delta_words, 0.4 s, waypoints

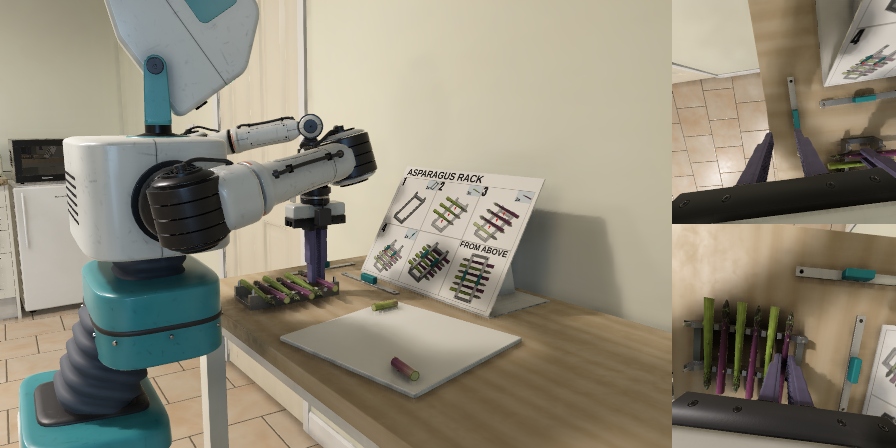R -46 338 1230, 0 100 0, 86 0 51, 11. L -65 265 1449, -1 100 0, 55 1 -83, 39. Base. Camera 376, 0 18 98, 100 0 0

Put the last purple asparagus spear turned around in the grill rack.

R left 1 down 4 close 3 L near 1 tipaway 0
